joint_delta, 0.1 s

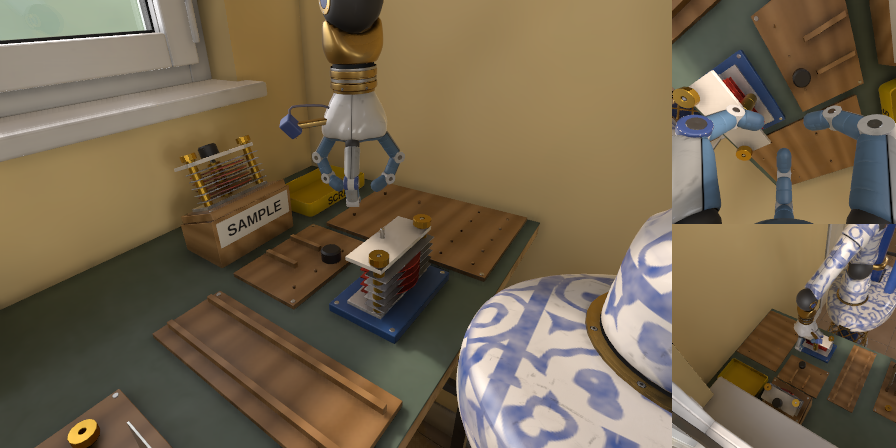R joints -21 23 -37 117 18 46 33, 450 -66 125, 0 0 -100, 51 -86 0, 48, tips 0 -32 132, 28 16 133, -28 16 133. Torso joints 505. Base. Camera 149 348 365, 56 -67 -49, -78 -62 -5

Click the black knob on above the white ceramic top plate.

R555511574467478500281501t500500500i500500500m500500500 B500500500
